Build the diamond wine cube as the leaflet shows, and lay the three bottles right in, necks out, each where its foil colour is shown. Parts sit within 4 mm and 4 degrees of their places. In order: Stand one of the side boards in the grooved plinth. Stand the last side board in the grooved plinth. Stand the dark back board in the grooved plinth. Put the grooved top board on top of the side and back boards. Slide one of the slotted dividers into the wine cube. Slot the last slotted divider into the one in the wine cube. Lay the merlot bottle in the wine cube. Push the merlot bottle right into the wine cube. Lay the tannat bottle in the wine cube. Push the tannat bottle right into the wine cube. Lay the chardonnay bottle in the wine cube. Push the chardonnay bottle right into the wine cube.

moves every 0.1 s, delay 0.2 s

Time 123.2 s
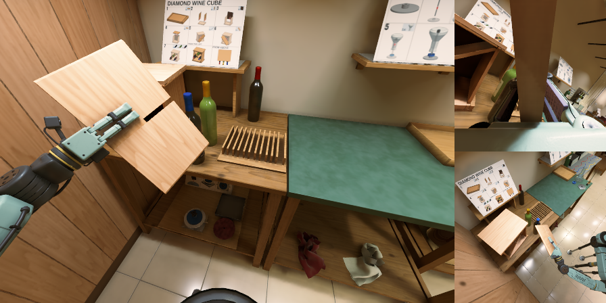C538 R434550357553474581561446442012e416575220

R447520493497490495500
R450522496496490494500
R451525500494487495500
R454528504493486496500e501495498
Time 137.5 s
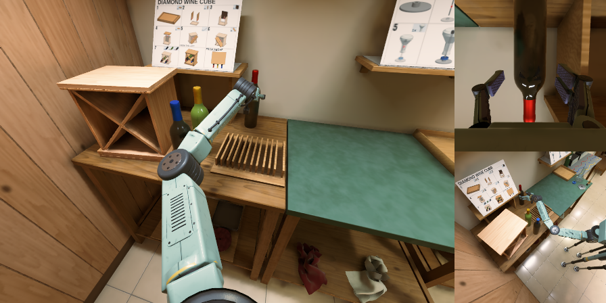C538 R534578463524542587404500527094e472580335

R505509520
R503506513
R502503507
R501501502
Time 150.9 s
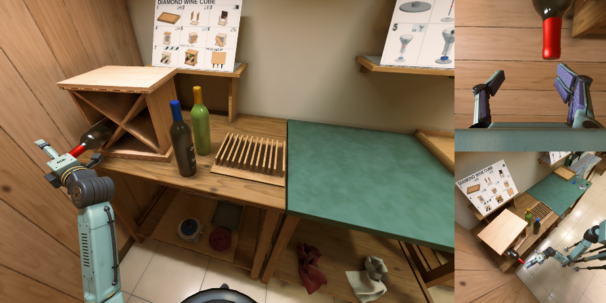C538 R368582353416500554500600501093e440644258

R503495527
R505499532e494489519
R505499536e494489520
R505499533501501501500e496490519
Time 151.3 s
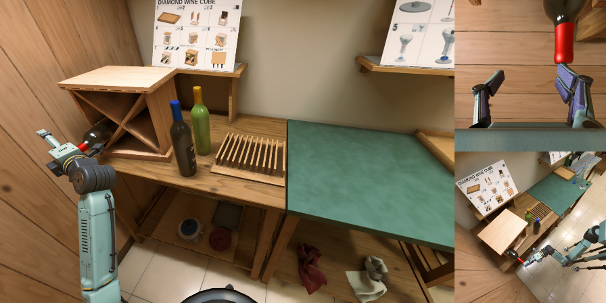C538 R369578361415501553501600500094e436639263

R504500528
R504499520
R503499515
R503499510
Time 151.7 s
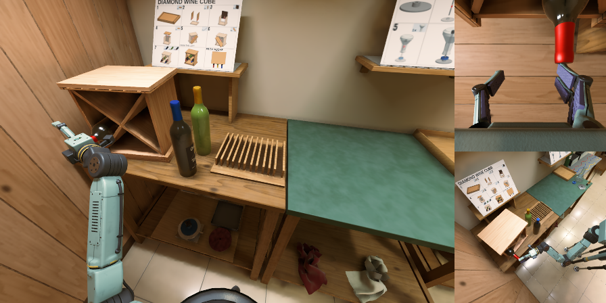C538 R370578372415501553500600499094e434635270

hold
hold
R501499491
R500500479502502499500e501508483
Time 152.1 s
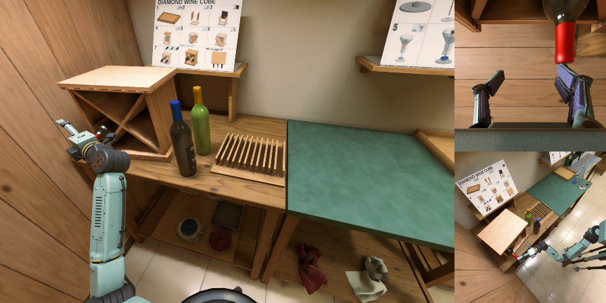C538 R371578375415501553500600499094e434634273

R500502476500505494500
R504504482499509490500
R509504488498511488500
R511504491497512487500
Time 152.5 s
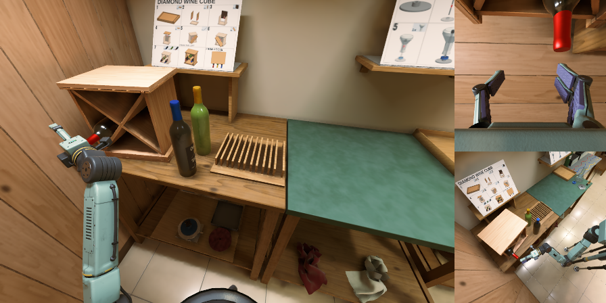C538 R371578367419505558506600499093e434636267

R514503493497513487500
R516503494497513486500e490490489
R519503496496512486500e490488492
R521502496496512486500e490487495
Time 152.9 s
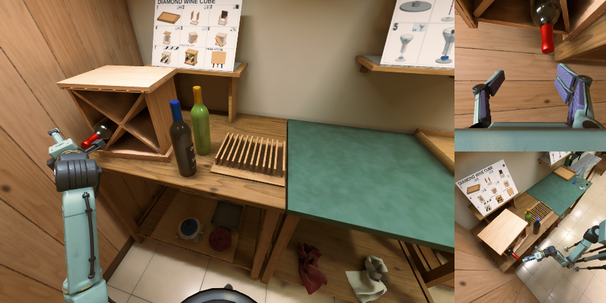C538 R377580363433521571524597493094e432634262

R524502497496512485500
R525501498495511485500
R528499499495511485500
R529498500494511485500
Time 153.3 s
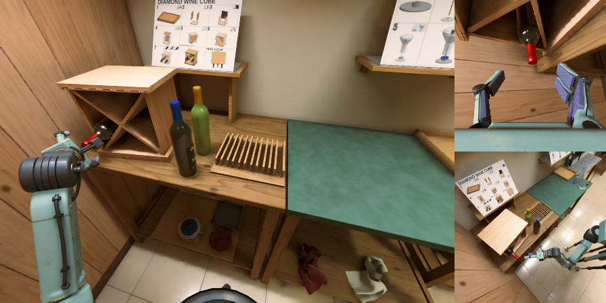C538 R385581362450536579539590484094e428630259

R531498501494510484500e490482507
R532497501494510484500
R533496502494510484500
R533495503493509485500
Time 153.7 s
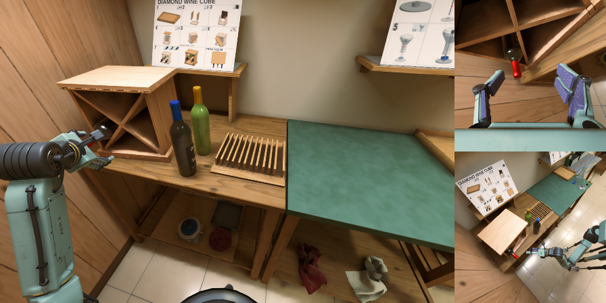C538 R399580361475553581557576468094e424624262

R533493503493509485500
R532492503493509485500e492479509
R533492504493509484500e490476503
R532492504493509484500e490475502
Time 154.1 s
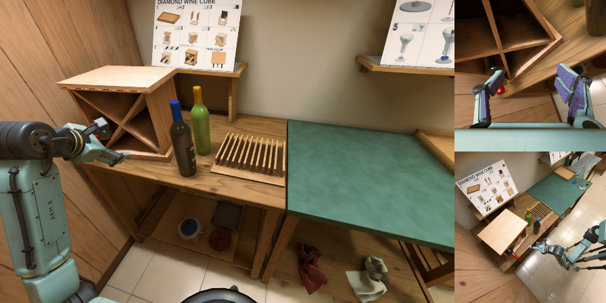C538 R414577362499563577566558453094e422617268

R532492505493509485500e492476505
R533491505492509485500e493477505
R534491506492508484500e495478507
R534491506492508484500e497481508
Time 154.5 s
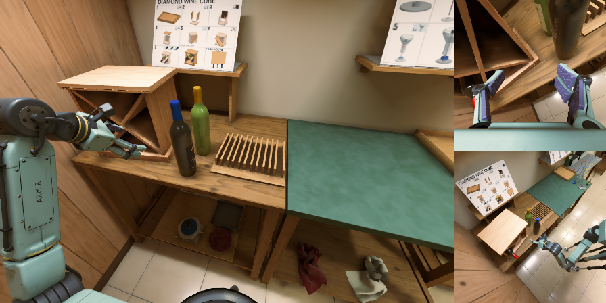C538 R428574364524569568570536439093e418607270

R534491507493508485500e498483509
R533492507493508485500e501489513
R529493506494507487500
R522494505496505490500
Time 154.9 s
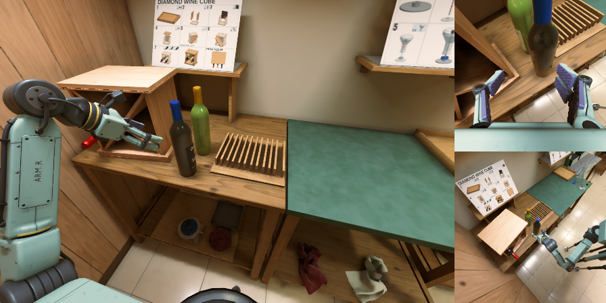C538 R443570367547568556568512428094e416598273

R512497503498503494500
hold
hold
hold
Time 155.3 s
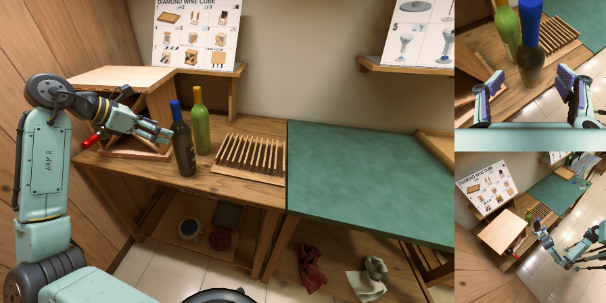C538 R450568369559564549564500423094e418596279

hold
hold
R500502501
hold
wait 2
